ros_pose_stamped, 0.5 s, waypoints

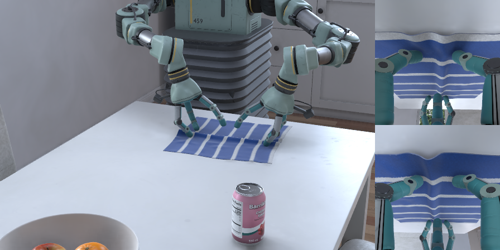R 563 152 21, -2 34 -94, -90 39 17, 81, tips 0 -33 147, 29 17 147, -68 40 147. L 546 347 20, 3 -34 -94, 82 55 -17, 81, tips 0 33 146, 29 -17 146, -69 -39 147. Camera 2134 827 657, -86 -39 -34, -41 91 -1
right_pose: {position: {x: 0.5632, y: 0.1521, z: 0.0212}, orientation: {x: -0.529, y: 0.831, z: 0.152, w: 0.083}}
right_gripper: {position: 0.0808}
right_thumb: {thumb_x: 0.0000, thumb_y: -0.0328, thumb_z: 0.1471}
right_index: {index_x: 0.0285, index_y: 0.0170, index_z: 0.1469}
right_middle: {middle_x: -0.0685, middle_y: 0.0397, middle_z: 0.1471}
left_pose: {position: {x: 0.5461, y: 0.3475, z: 0.0205}, orientation: {x: 0.455, y: 0.874, z: -0.144, w: 0.094}}
left_gripper: {position: 0.0812}
left_thumb: {thumb_x: 0.0000, thumb_y: 0.0332, thumb_z: 0.1462}
left_index: {index_x: 0.0286, index_y: -0.0172, index_z: 0.1463}
left_middle: {middle_x: -0.0688, middle_y: -0.0395, middle_z: 0.1469}

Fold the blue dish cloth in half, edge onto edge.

right_pose: {position: {x: 0.5628, y: 0.1495, z: 0.0145}, orientation: {x: -0.528, y: 0.831, z: 0.155, w: 0.085}}
right_gripper: {position: 0.0630}
right_thumb: {thumb_x: 0.0000, thumb_y: -0.0223, thumb_z: 0.1465}
right_index: {index_x: 0.0198, index_y: 0.0119, index_z: 0.1466}
right_middle: {middle_x: -0.0620, middle_y: 0.0355, middle_z: 0.1471}
left_pose: {position: {x: 0.5452, y: 0.3510, z: 0.0154}, orientation: {x: 0.455, y: 0.874, z: -0.145, w: 0.093}}
left_gripper: {position: 0.0646}
left_thumb: {thumb_x: 0.0000, thumb_y: 0.0245, thumb_z: 0.1467}
left_index: {index_x: 0.0207, index_y: -0.0123, index_z: 0.1466}
left_middle: {middle_x: -0.0618, middle_y: -0.0359, middle_z: 0.1469}
